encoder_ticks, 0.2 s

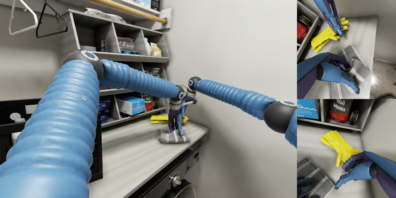R joints 98 10 -93 38 -78 80 -156, 965 -45 85, -44 15 -89, 89 17 -41, 44, tips 15 12 144, 23 71 142, 6 71 142, -10 72 137. L joints 116 18 -122 80 111 -63 66, 806 -1 46, -41 -18 -90, -89 -14 43, 60, tips 15 -4 143, 23 -79 142, 6 -79 142, -11 -80 137. Torso joints 460. Camera 26 175 432, 97 1 -24, 2 -100 5
3168,2163,992,2485,1161,2953,278,44,15,12,144,23,71,142,6,71,142,-10,72,137,3372,2251,662,2958,3314,1326,2803,60,15,-4,143,23,-79,142,6,-79,142,-11,-80,137,460

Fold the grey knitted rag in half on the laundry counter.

3169,2163,992,2486,1161,2953,279,43,15,12,145,23,71,142,6,71,142,-10,72,137,3383,2257,662,2979,3314,1325,2815,59,15,-4,143,23,-78,142,6,-79,142,-11,-79,137,460
